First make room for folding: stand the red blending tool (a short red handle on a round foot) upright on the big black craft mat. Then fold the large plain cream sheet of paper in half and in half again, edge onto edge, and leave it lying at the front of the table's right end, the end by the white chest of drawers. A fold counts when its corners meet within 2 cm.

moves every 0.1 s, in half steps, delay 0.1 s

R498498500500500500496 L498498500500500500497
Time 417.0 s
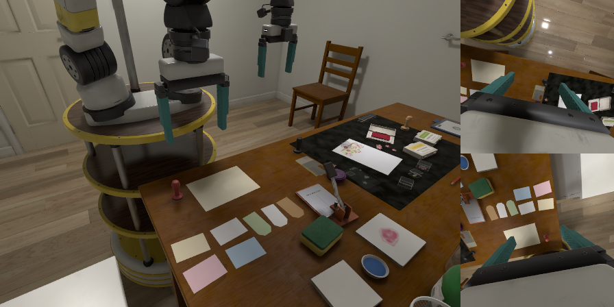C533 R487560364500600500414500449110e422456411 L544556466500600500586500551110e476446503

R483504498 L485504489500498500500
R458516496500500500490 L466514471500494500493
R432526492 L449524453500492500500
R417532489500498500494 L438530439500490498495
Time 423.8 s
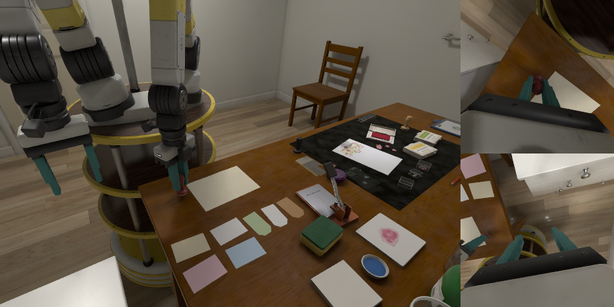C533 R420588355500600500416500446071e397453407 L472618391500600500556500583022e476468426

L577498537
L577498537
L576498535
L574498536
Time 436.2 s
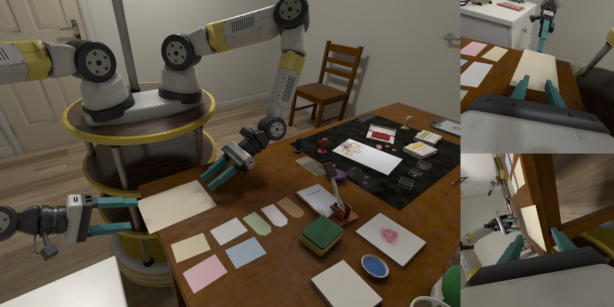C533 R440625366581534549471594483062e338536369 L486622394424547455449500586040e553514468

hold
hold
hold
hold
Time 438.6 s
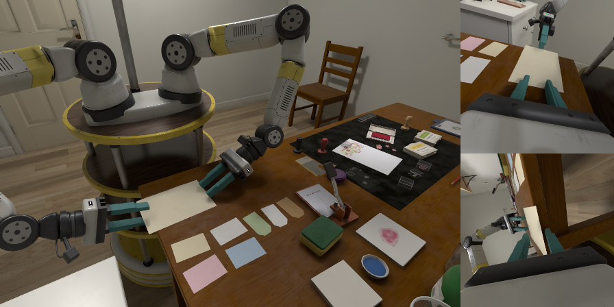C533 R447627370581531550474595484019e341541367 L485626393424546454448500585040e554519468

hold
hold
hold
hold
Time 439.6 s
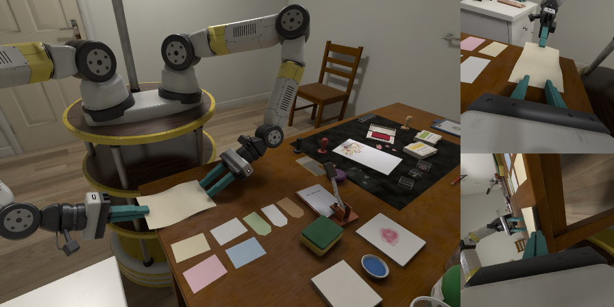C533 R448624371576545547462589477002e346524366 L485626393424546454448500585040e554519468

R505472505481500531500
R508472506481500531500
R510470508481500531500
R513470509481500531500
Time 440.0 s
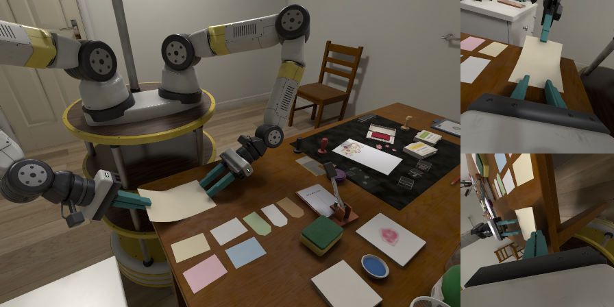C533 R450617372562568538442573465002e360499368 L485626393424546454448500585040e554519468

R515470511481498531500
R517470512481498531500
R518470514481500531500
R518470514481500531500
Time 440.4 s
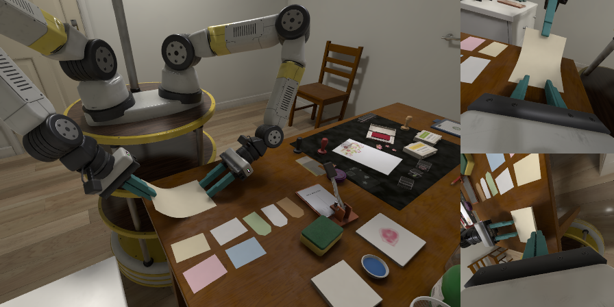C533 R454611374544586527427551455002e382477377 L485626393424546454448500585040e554519468

R520474514481500533500
R520480516481500533500e615444567
R520484516479498532500e601462562
R520488514479498532500e599474561
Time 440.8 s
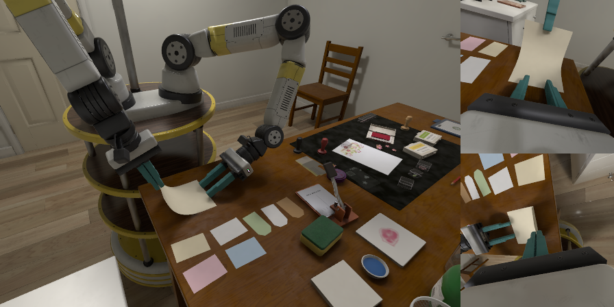C533 R459606377521597514417525450002e406463392 L485626393424546454448500585040e554519468

R520492514481500533500e603482562
R520494516481500533500e604492565
R525498519479500534500e606502565
R529502520477500534500
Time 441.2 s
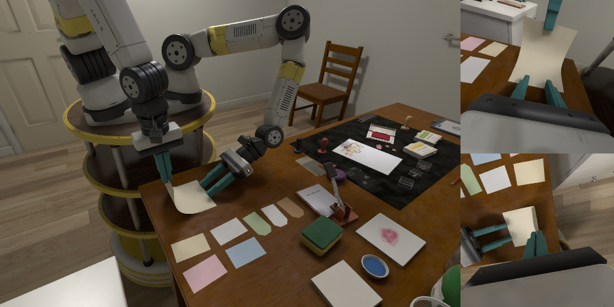C533 R464604380498600499415498448002e428461406 L485626393424546454448500585040e554520468

R534512523479500534500
R537524526481500531500
R542544529486498520500
R547564532494498508500
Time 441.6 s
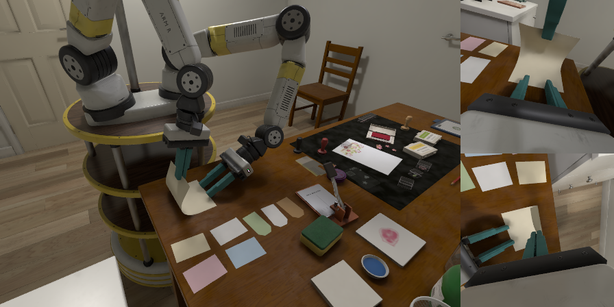C533 R473608385474595485419470450002e451469417 L485626393424546454448500585040e554520468

R542578529504500493500
R535578525513500478500
R527558520518500471500
R523534517518500471517
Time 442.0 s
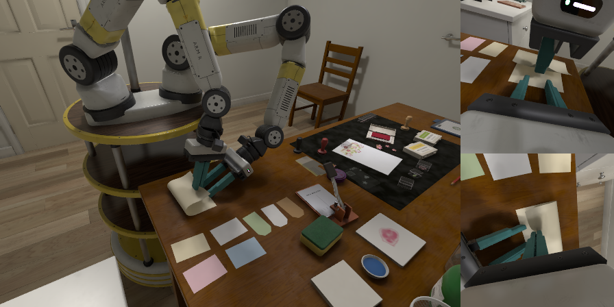C533 R482624391481598489417478449002e459478412 L485626393424546454448500585040e554520468

R513514509515500476500
R503504503510500483500
R500500502507500488500
R500500502506500490500
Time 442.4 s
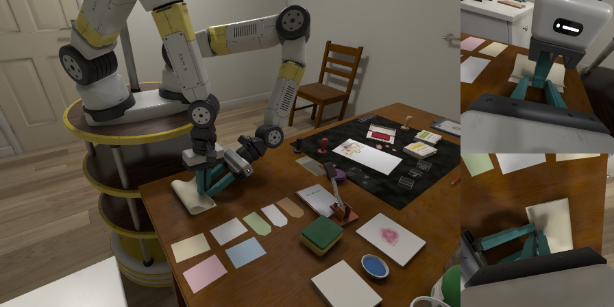C533 R485627393496600498415496448019e454478404 L485626393424546454448500585040e554520468

R500500502
R503500503
R506500507
R506500507
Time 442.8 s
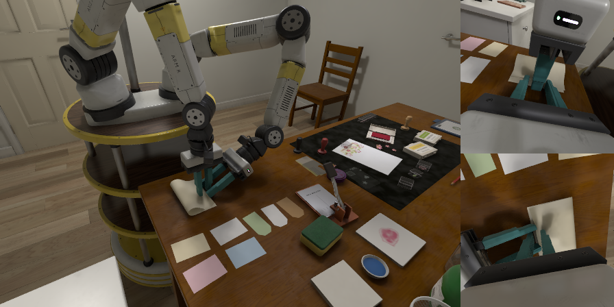C533 R486628393500600500415500448019e453478403 L485626393424546454448500585040e554520468

R503504503
R498506500
hold
hold
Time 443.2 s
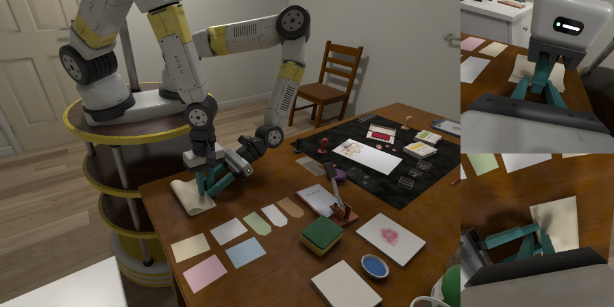C533 R486628394500600500415500448019e454479403 L485626393424546454448500585040e554520468

L500496502501500498504
L503484503501500498524
L505470505501500498500
L503466503501500498534e492468510
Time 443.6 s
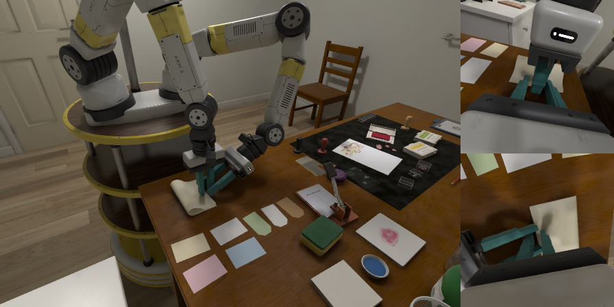C533 R486628394499600500415500448019e454479403 L486622394425547454448500585057e553515469

L488478495e496488501
L474496488e499508488
L479508489e503518487
L491516496e504520491
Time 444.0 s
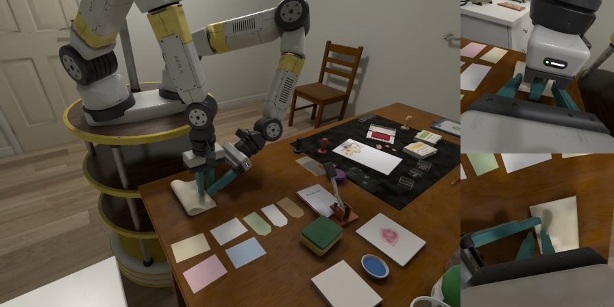C533 R486628394499600500415500448019e454479403 L483621392425548454448500585074e553515468

L496520501
L498522500
L500520500
L500516502
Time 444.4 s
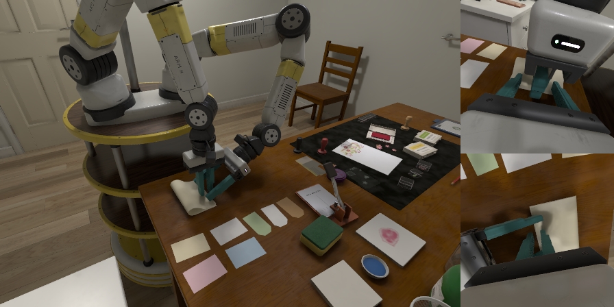C533 R486628394499600500415500448019e454479403 L483626392425547454448500585074e554520467

hold
L499510502
hold
hold
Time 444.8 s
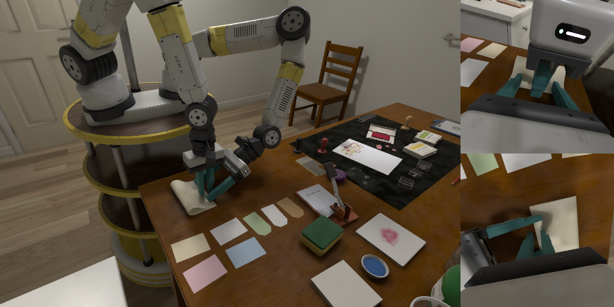C533 R486628394500600500415500448019e454479403 L483626392424546454448500585074e554520467

R496482499
R493464498500492500518
R491468496500462500500
R488480495500430500535
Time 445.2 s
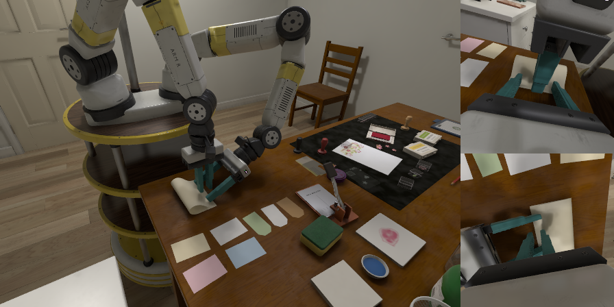C533 R486623393500600500422500437019e449475403 L483626392424546454448500585074e554520467

R486486493502416500500
R484486492501414498540
R481488490500416498526
R484488492500416500525
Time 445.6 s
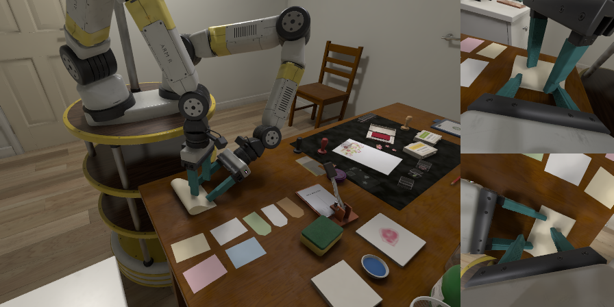C533 R483620391501600500477500403072e441474396 L483626392424546454448500586075e554521467

R478490495500414502500
R469490499501414504514e457510459
R468502495500424502500
R476514493502438500500
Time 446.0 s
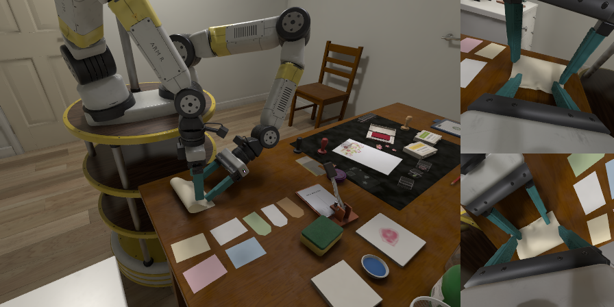C533 R479619389500600499538499407102e433475389 L483626392424546454448500585074e555521468

R479532489502464501500
R476544487
R469532483
R462508480
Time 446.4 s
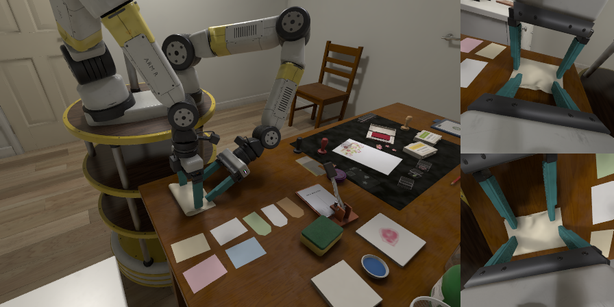C533 R474626386499600501552501415102e433480384 L483626392424546454448500586074e554521467

R464492480
R469488483
R481500490
R493514498
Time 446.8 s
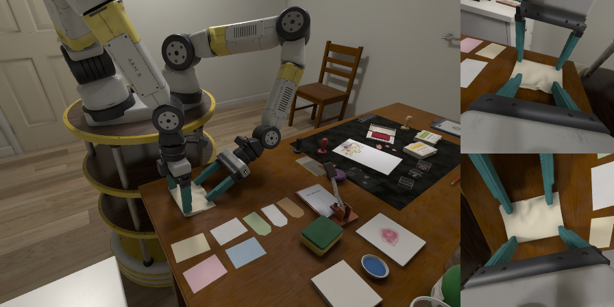C533 R468625382500600501552501415102e428479382 L483626392424546454448500586074e554521467

R498518500
R498512500
R498492500
R498474500500500498490
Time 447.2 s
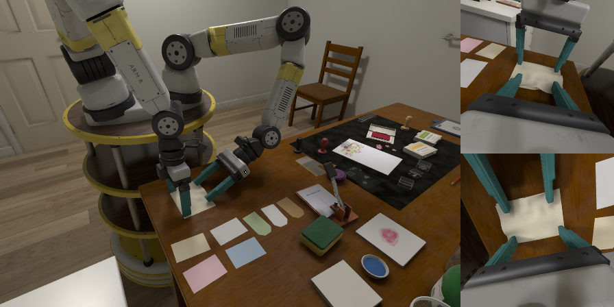C533 R468627382499600501552501415102e429480382 L483626392424546454448500586074e554521467

R498470500500500498490
R499476502500500500460
R499486502500500502460
R500496500500500500460
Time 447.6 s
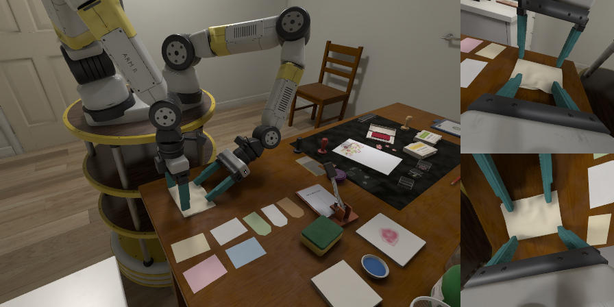C533 R468622382500600500552501415092e426476383 L483626392424546454448500586074e554521467

R500500500500500500460
R498500500500500500460
R498498500500500500460
R498498500500500500460
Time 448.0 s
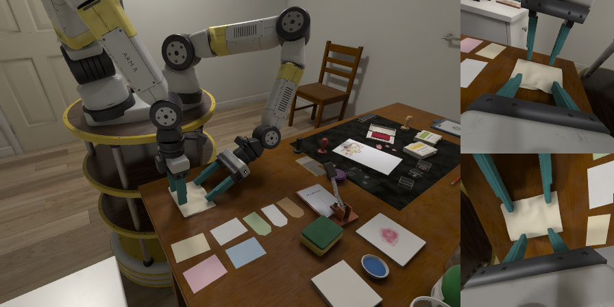C533 R468622382500600501552501415032e426477383 L483626392424546454448500586074e554521467

R498500500500500500468
hold
hold
R498500500
R498512500
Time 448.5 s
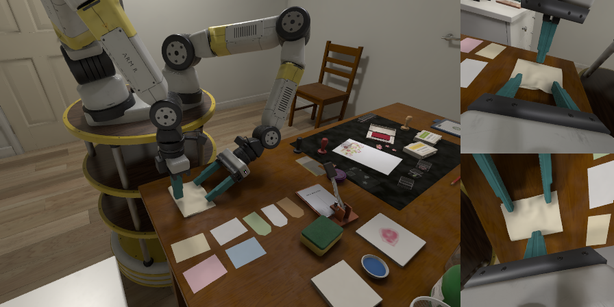C533 R468622382499600501552501415000e426477383 L483626392424546454448500586074e554521467

R499524502
R499524502
R498518500
R498512500
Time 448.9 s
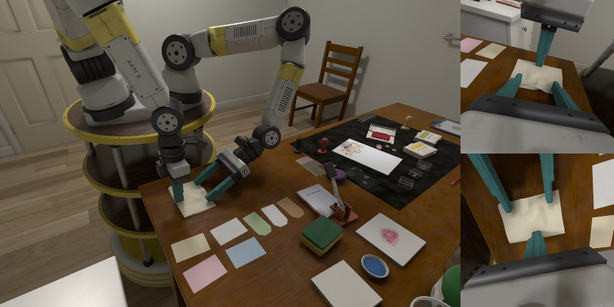C533 R468627382499600501552501415000e430480382 L483626392424546454448500586074e554521467

R499508502
R499506502
R498502500
hold
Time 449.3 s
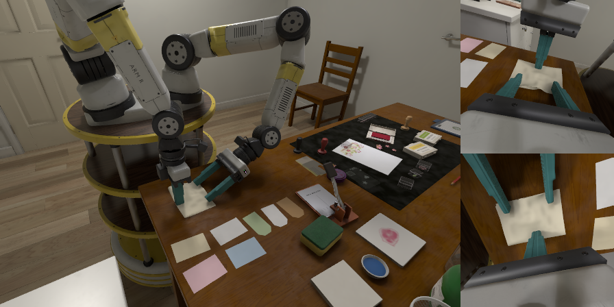C533 R468628382500600500552501415000e431480382 L483626392424546454448500586074e554521467

hold
hold
R500502502 L504490501
L507470502
R500502502 L511448510
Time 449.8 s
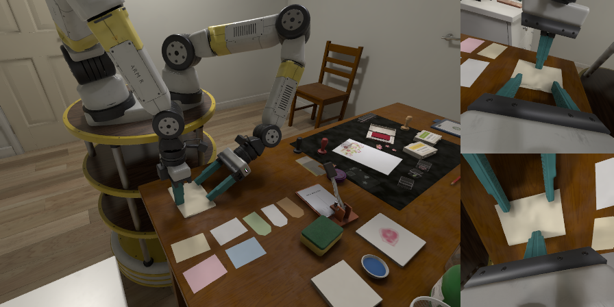C533 R468628382499600501552501415000e431480382 L484623392425547454448500585074e554517468

R499502502500502498500 L520438516
R491502504500514498500 L520448516
R482502504500528500500 L515466511
R474502504500542502500 L508482506
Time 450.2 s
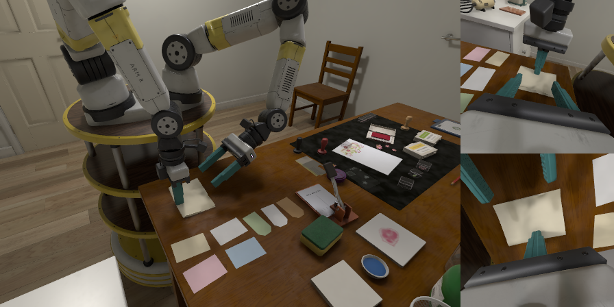C533 R467628383500600500542500409000e431479384 L488612395425548454448500585074e550505472

R468502506500554500500
R467502508500564500500
R467502508500572502500
R467502510500576502500
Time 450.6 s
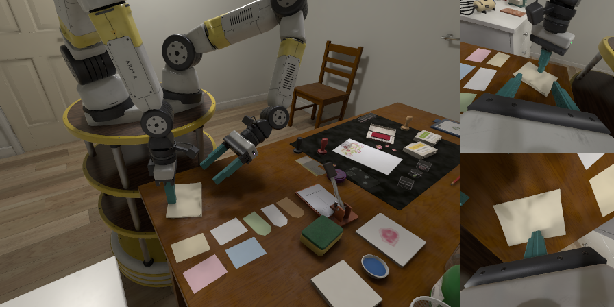C533 R460628384500600500496500400000e435476389 L489611395425548454448500585074e550504472

R469502509500576500500
R475502508500576500500
R479502507500574502500
R483502506500568502500
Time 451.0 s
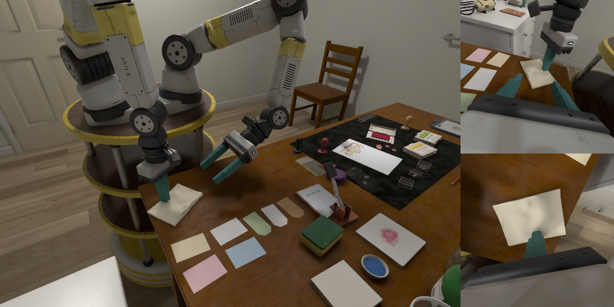C533 R456628385500600500442500418000e438474394 L489611395425548454448500585074e550504472

R486502503500560500500
R490502502500548500500
R492502502500536502500
R492502502500520502500
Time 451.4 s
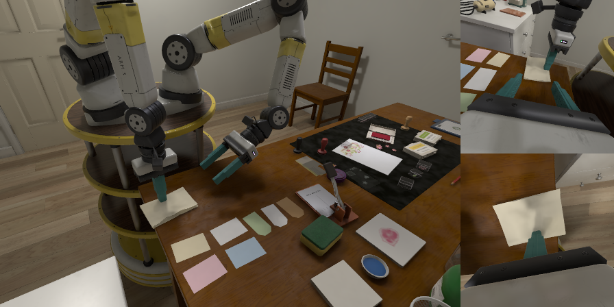C533 R454628385500600500416500445000e440474396 L489611395425548454448500585074e550504472

R494502501500506500500
hold
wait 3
L496498499
hold
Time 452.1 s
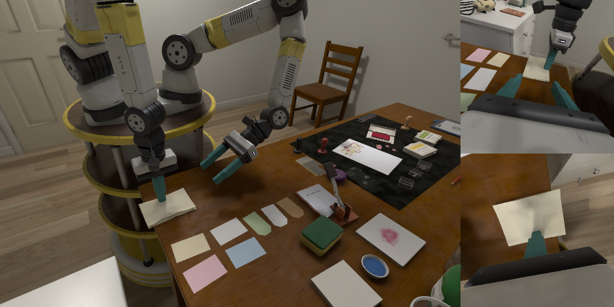C533 R454628385500600500415500448000e440474396 L489611395425548454448500585074e550504472

hold
hold
R494482499
R489462497501500498500
R483456488506500490500
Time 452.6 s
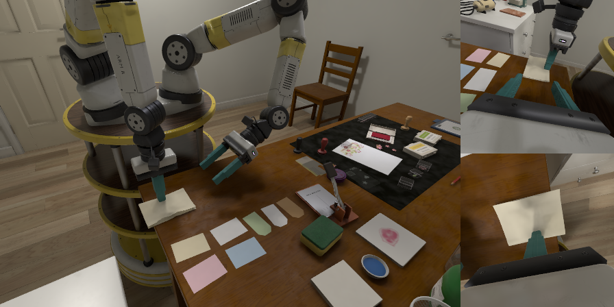C533 R453625385500600500415500447000e435470396 L488611395425548454448500585074e550504472

R481458480512500483500 L496500501500500500497
R480472476515500478500e359502435 L488502495
R482486478517500475500e367520435 L479502489
R485494479516500473500e370534439 L474502486
